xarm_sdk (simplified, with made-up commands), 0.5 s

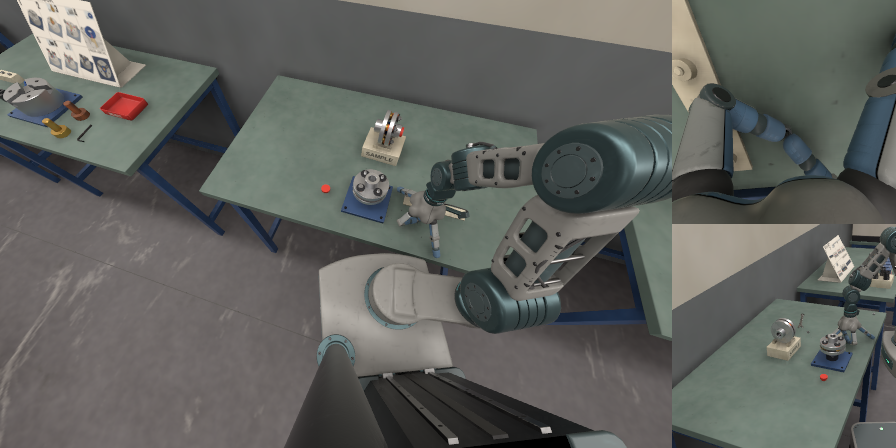R 302 -141 -10, 0 0 -100, -25 97 0, 5, tips 0 -11 127, 128 0 134, 0 12 127, -128 0 134. Base. Camera -1 158 684, 42 -4 -91, -9 -100 0
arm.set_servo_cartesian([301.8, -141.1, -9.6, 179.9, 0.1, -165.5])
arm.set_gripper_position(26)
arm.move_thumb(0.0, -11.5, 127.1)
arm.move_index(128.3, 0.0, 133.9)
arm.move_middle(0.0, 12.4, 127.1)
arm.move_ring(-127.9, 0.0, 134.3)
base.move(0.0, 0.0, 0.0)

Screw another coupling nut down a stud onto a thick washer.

arm.set_servo_cartesian([300.1, -141.0, 5.3, 179.9, 0.1, -166.0])
arm.set_gripper_position(0)
arm.move_thumb(0.0, -10.4, 125.6)
arm.move_index(118.3, 0.0, 143.9)
arm.move_middle(0.0, 9.8, 124.9)
arm.move_ring(-118.0, 0.0, 144.2)
base.move(0.2, 0.0, 0.0)
